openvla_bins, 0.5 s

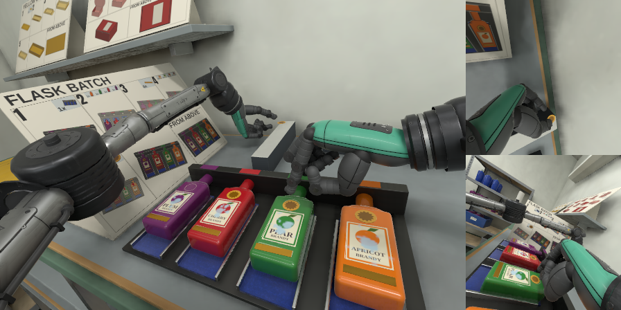R 85 45 306, -45 70 56, -69 -67 28, 0, tips 21 44 80, 17 48 125, 6 44 75, -10 40 67, -22 39 60. L 110 -98 645, 96 3 27, 22 -68 -70, 10, tips 15 -29 125, 15 -64 125, 6 -44 74, -10 -40 66, -21 -39 60. Base. Head 29 7. Camera 270, -17 -89 -42

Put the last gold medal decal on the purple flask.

128 128 128 128 128 128 0 128 128 128 128 128 128 128 128 128 128 128 128 128 128 128 130 129 130 126 127 126 25 128 128 128 128 128 128 128 128 128 128 128 128 128 128 128 128 128 128 128 128
